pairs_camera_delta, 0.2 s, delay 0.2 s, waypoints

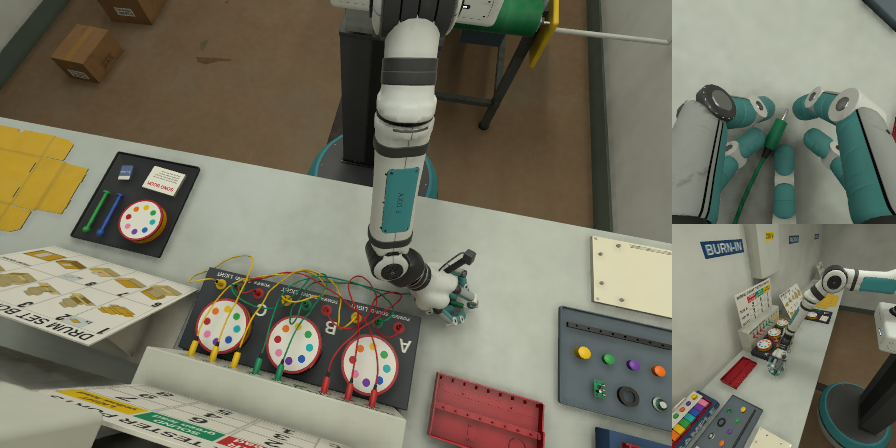R 272 174 772, 71 46 53, -49 87 -9, 34, tips 0 -25 146, 24 -8 147, 15 21 147, -14 20 146, -23 -8 146. Base. Camera 819, -6 -39 -92

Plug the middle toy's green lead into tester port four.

position x=+0 y=+2 z=+6 grip=-14 thumb thumb_x=+0 thumb_y=+8 thumb_z=+0 index index_x=-8 index_y=+3 index_z=+0 middle middle_x=-5 middle_y=-7 middle_z=+0 ring ring_x=+4 ring_y=-6 ring_z=+1 little little_x=+6 little_y=+3 little_z=+0 | base forward=+0 left=+0 turn_left=+0.0
